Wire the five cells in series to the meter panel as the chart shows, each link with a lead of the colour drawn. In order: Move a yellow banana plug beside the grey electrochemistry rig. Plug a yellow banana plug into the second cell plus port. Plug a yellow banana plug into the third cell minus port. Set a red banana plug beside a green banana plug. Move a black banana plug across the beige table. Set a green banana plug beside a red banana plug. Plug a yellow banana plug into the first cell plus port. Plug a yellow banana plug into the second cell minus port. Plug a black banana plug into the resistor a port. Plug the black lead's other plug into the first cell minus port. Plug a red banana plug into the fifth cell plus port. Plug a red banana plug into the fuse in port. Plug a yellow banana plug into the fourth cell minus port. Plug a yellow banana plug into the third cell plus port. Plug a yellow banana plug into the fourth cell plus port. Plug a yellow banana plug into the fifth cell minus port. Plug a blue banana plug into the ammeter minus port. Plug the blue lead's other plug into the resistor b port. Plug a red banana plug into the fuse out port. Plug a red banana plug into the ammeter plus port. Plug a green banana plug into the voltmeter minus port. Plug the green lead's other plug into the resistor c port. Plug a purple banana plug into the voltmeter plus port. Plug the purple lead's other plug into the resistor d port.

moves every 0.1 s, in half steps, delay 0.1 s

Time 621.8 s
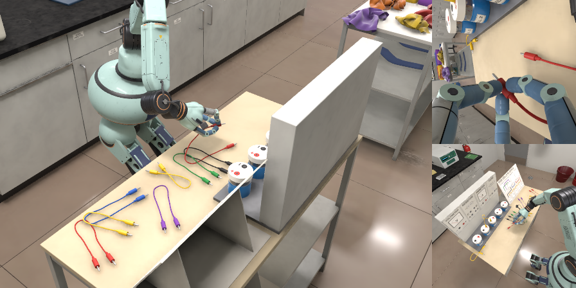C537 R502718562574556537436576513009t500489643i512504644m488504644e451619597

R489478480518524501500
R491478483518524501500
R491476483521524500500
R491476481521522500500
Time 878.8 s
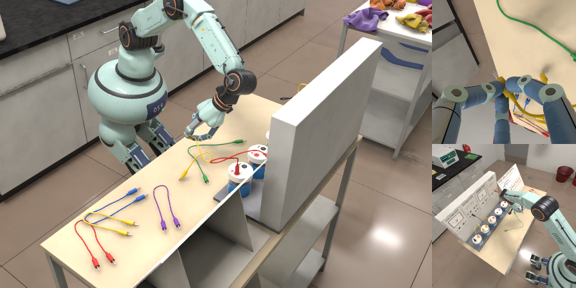C537 R485712539442581502523519404006t500491644i512504645m489503645e475628603

R534482506473494498500
R534482506473494498500
R534482506474496496500
R534484506475496494500
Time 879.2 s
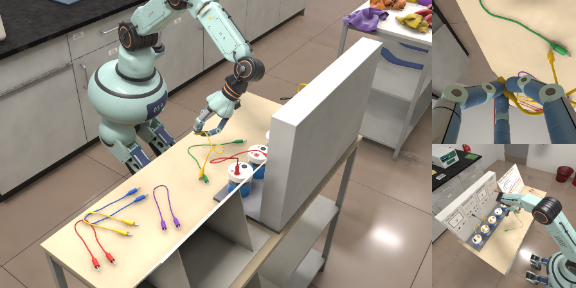C537 R492709540443581484526499404006t500491644i512504645m489503645e477622610

R534484504473494492500m511498495
R534488504475494492500
R537490503476494491500
R537494501476494489500
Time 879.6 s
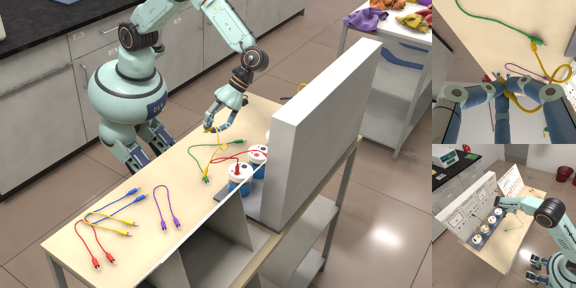C537 R500706540449579466530479407006t500491644i512504645m489504645e477618616

R535494500477496487500m510497495
R537494503477496487500
R535492502477494485500
R535494502478494483500
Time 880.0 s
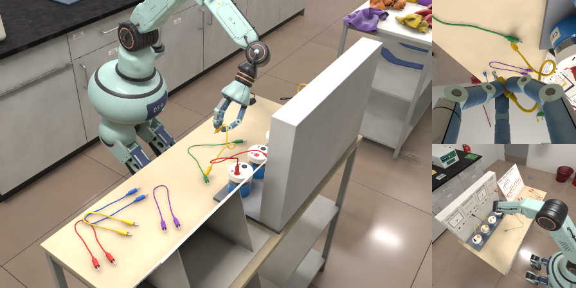C537 R508705540458577451530461413006t500491644i512504645m489503645e477615621

R537496501481494482500
R542498498483494480500i489498495
R545498497483494480500
R543496496484494478500
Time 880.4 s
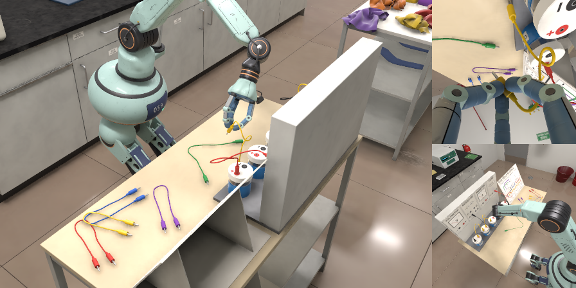C537 R518704539471574439526445421006t500491644i512504645m489503645e477614624

R540496498484494476500
R539496497486494477500
R539496495488496478500
R542498494489496476500t500500499i490499496m509499496
